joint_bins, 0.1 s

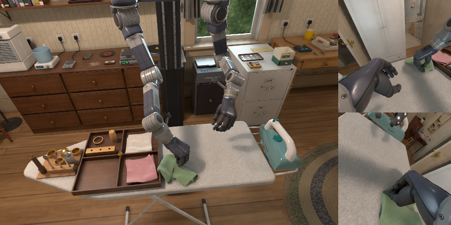R joints -30 36 39 49 14 -66 -78, 552 -13 896, 2 -1 -100, 39 92 0, 0, tips 15 38 123, 21 48 125, 4 47 124, -13 48 122, -28 50 109. L joints -66 -20 64 103 47 -45 1, 460 157 1001, 15 -50 -85, -98 0 -18, 28, tips 15 -25 124, 21 -69 126, 4 -68 125, -13 -69 122, -27 -71 109. Torso joints 772. Base. Camera 1123 -77 1649, -77 3 -64, 8 100 -5

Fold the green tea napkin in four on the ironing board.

127 128 128 129 128 127 129 15 128 127 128 128 131 128 128 130 128 128 128 127 129 127 127 128 128 128 128 128 128 128 76 128 128 128 128 128 128 128 128 128 128 128 128 128 128 128 128 128 128 128
